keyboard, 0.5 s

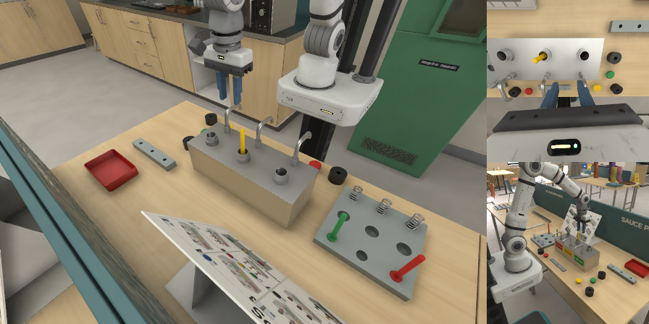R -40 278 532, 0 100 1, -83 -1 56, 36. Base. Camera 556, -1 70 72, 100 2 0

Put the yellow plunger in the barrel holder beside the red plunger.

> d29 f18 s70 e4
